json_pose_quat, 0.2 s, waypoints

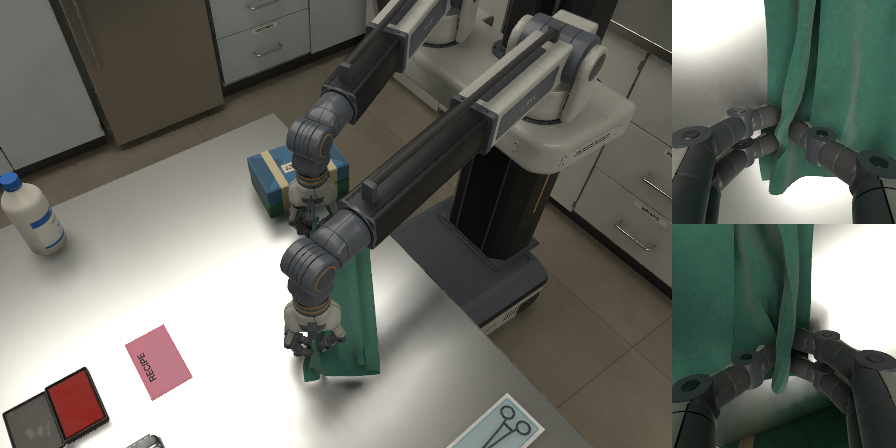R 581 91 896, 0 0 -100, 84 -55 0, 5, tips 0 -11 143, 12 11 145, -12 10 145. L 729 319 895, 1 0 -100, -84 55 0, 5, tips 0 12 143, 12 -11 144, -12 -11 144. Camera 963 734 1810, -36 -53 -77, -82 57 0
{"right": {"position": [0.581, 0.091, 0.896], "rotation": [0.000, 0.880, 0.476, 0.002], "gripper": 0.005, "thumb": [0.000, -0.011, 0.143], "index": [0.012, 0.011, 0.145], "middle": [-0.012, 0.010, 0.145]}, "left": {"position": [0.729, 0.319, 0.895], "rotation": [0.003, -0.475, 0.880, -0.001], "gripper": 0.005, "thumb": [0.000, 0.012, 0.143], "index": [0.012, -0.011, 0.144], "middle": [-0.012, -0.011, 0.144]}}

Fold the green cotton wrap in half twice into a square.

{"right": {"position": [0.581, 0.091, 0.892], "rotation": [0.000, 0.880, 0.475, 0.001], "gripper": 0.000, "thumb": [0.000, -0.005, 0.141], "index": [0.012, 0.005, 0.144], "middle": [-0.012, 0.006, 0.143]}, "left": {"position": [0.729, 0.319, 0.891], "rotation": [0.001, -0.475, 0.880, 0.000], "gripper": 0.000, "thumb": [0.000, 0.005, 0.141], "index": [0.012, -0.006, 0.143], "middle": [-0.012, -0.006, 0.143]}}
